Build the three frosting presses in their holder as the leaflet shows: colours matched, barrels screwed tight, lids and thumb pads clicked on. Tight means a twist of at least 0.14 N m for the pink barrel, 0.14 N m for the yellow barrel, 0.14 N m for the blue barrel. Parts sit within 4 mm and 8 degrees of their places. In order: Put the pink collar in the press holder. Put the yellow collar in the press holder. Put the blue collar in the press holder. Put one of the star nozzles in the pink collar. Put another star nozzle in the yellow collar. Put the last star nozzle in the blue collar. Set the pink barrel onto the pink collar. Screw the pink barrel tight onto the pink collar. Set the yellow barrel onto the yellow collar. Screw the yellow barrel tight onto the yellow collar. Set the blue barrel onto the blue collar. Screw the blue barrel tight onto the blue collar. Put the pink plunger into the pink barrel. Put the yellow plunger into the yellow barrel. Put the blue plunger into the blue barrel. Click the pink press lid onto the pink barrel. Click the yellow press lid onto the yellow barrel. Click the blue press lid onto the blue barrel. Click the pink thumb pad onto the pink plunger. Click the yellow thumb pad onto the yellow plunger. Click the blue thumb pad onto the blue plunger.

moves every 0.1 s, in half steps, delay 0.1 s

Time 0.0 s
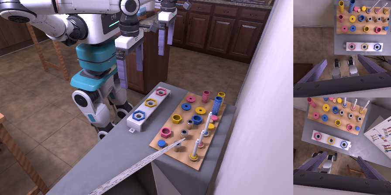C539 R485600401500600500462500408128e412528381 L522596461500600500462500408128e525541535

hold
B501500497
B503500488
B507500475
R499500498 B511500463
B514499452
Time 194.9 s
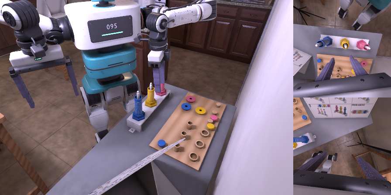C539 R422600367500600500411500454128e354529399 L514617409508600496530501595062e565552463

L575554544502474503500
L574552542502474503500e537528574
L574552542502476503500e531526577
L575554544500476504500e524526581
L577554543500474504500
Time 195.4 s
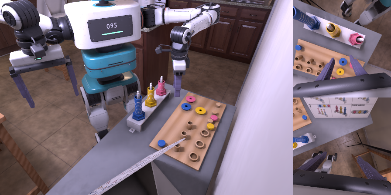C539 R422600367500600500411500454128e354528399 L536633422504600500504500600062e577562484

L576550541499474503500
L566546538499478503500
L556542532499482503500
L536532521501488502500
L515524510
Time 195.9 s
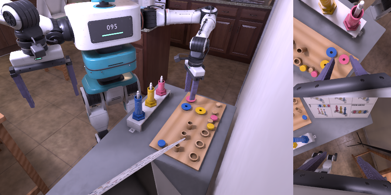C539 R422600367500600500411500454128e354529399 L554646432500600500483500599062e580569503

L505512501
hold
L500500500
hold
hold
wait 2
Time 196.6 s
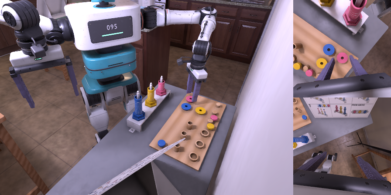C539 R422600367500600500411500454128e354529399 L557650434500600500480500598062e580570504

L498508501
L498516501
L498522501500498500500
L500522500
L500516500
L500508500
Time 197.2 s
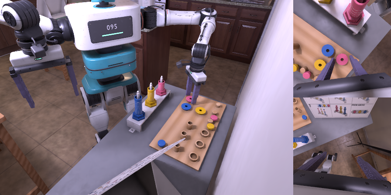C539 R422600367500600500411500454128e354529399 L557654434500600500479500598062e580571504

hold
hold
L500500500500500500460
L500500500500500500460
L500500500500500500460
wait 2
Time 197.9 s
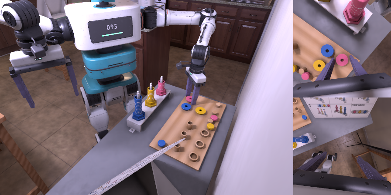C539 R422600367500600500411500454128e354529399 L557656434500600500479500598056e580572504

L500500500500500500460
L500500500500500500490
L500500500500500500490
L500500500500500500490
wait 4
L498486501
L491470501e499484503
L471452506
L450438509
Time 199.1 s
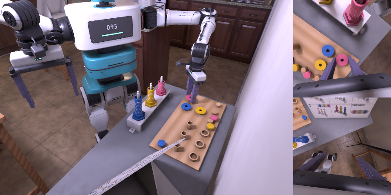C539 R422600367500600500411500454128e354529399 L556652434500600500479500598049e580570504

L438432509
L433430509
L433430509
L434430511
L433430512e492460467
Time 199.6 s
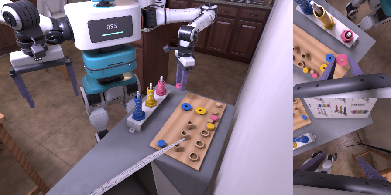C539 R422600367500600500411500454128e354528399 L542636436501600499479501598049e580564501

L432434510
L432452510
L436472510
L453488507
L472496503
